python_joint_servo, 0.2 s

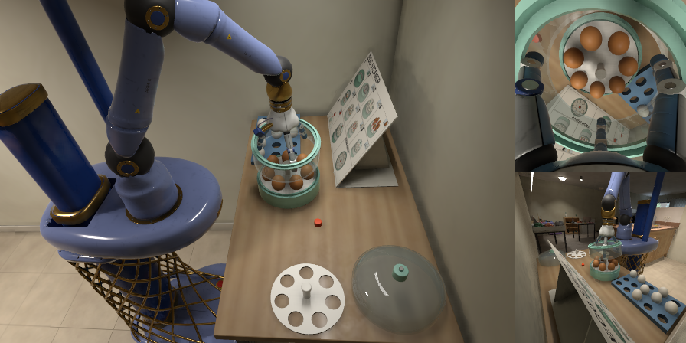R joints -19 22 15 115 -8 44 -72, 407 212 165, 0 0 -100, -35 94 0, 142, tips 0 -90 143, 72 42 146, -73 45 145. Torso joints 565. Base. Camera 518 -543 780, -20 72 -67, 98 15 -13
arm.servo_j([-0.328, 0.386, 0.261, 2.006, -0.140, 0.766, -1.258])
arm.gripper.move(0.142)
arm.move_thumb(0.000, -0.090, 0.143)
arm.move_index(0.072, 0.042, 0.146)
arm.move_middle(-0.073, 0.045, 0.145)
torso.move(0.565)
base.move(0.000, 0.000, 0.000)

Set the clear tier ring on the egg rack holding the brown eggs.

arm.servo_j([-0.333, 0.412, 0.256, 2.016, -0.153, 0.730, -1.247])
arm.move_thumb(0.000, -0.086, 0.145)
arm.move_index(0.072, 0.043, 0.146)
arm.move_middle(-0.072, 0.043, 0.146)
